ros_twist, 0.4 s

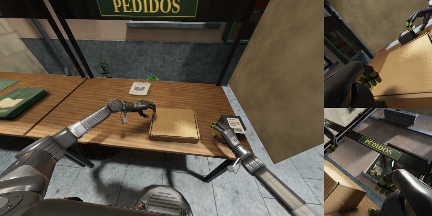R 451 -248 916, 72 45 -52, 42 32 85, 39, tips 15 20 124, 21 74 126, 4 74 125, -12 74 122, -27 76 110. L 520 135 937, 23 -39 -89, -45 77 -46, 39, tips 15 -20 125, 21 -74 126, 4 -74 125, -12 -75 121, -27 -77 109. Base. Camera 72 9 1463, 69 8 -72, 11 -99 0

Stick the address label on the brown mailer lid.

right_twist: {linear: {x: -0.044, y: -0.117, z: -0.003}, angular: {x: 0.11, y: -0.18, z: -0.49}}
right_gripper: {position: 0.039}
right_thumb: {thumb_x: 0.000, thumb_y: 0.000, thumb_z: 0.000}
right_index: {index_x: 0.000, index_y: 0.000, index_z: 0.000}
right_middle: {middle_x: 0.000, middle_y: 0.000, middle_z: 0.000}
right_ring: {ring_x: 0.000, ring_y: 0.000, ring_z: 0.000}
right_little: {little_x: 0.000, little_y: 0.000, little_z: 0.000}
left_twist: {linear: {x: 0.009, y: -0.004, z: 0.030}, angular: {x: 0.39, y: 0.21, z: -0.08}}
left_gripper: {position: 0.039}
left_thumb: {thumb_x: 0.000, thumb_y: 0.000, thumb_z: 0.000}
left_index: {index_x: 0.000, index_y: 0.000, index_z: 0.000}
left_middle: {middle_x: 0.000, middle_y: 0.000, middle_z: 0.000}
left_ring: {ring_x: 0.000, ring_y: 0.000, ring_z: 0.000}
left_little: {little_x: 0.000, little_y: 0.000, little_z: 0.000}
cmd_vel: {linear: {x: 0.000, y: 0.000}, angular: {z: 0.000}}
